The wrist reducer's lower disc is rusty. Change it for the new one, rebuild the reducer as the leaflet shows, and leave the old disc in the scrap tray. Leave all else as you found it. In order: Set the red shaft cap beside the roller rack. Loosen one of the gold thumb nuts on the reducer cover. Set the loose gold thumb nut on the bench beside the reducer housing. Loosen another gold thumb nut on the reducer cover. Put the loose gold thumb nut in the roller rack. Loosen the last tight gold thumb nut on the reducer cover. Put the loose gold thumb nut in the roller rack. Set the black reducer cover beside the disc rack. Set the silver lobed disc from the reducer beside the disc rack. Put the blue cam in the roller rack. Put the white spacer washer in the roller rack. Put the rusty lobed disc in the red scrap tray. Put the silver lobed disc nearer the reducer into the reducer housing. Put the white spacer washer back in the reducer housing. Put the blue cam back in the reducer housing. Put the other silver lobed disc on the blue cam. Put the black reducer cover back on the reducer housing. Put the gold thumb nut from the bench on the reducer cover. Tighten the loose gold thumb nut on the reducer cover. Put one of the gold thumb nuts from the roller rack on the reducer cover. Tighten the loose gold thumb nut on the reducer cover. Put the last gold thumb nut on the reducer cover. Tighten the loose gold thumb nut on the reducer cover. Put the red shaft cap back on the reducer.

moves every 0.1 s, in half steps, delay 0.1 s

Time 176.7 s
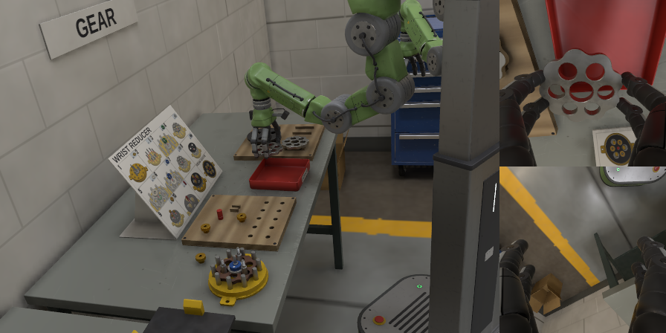C526 R634655716500600500422500438126t518426647i518574647m482574647r482426647e645621645 L492673633500600500459499409087t519553647i518449647m482450647r482553647e549633585

L548500592502494500500
L548498592502494500500
L548498592502494500500
L548500592
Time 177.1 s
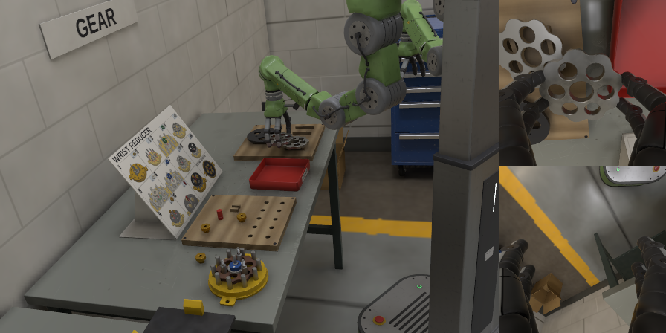C526 R634655716500600500422500438126t518426647i518574647m482574647r482426647e645621645 L504674656500600499464499407087t519553647i518449647m482450647r482552647e549634597

L548500592502496500500
L548498592502494500500
L548498590502494500500
L548500590504494500500
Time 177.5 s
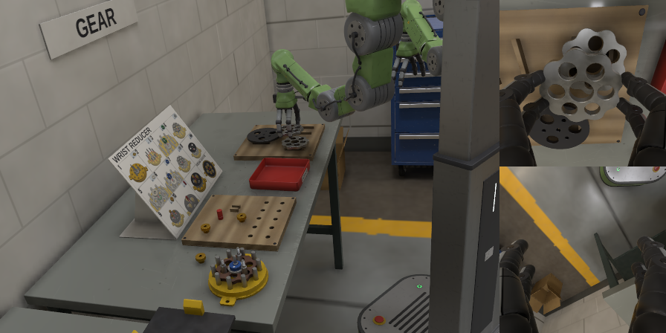C526 R634655716500600500422500438126t518426647i518574647m482574647r482426647e645621645 L515675677500600499467499406087t519553647i518449647m482450647r482552647e549632611

L548502592504496500500
L546506590502496500500
L537524576502496500500
L529544557504496500500
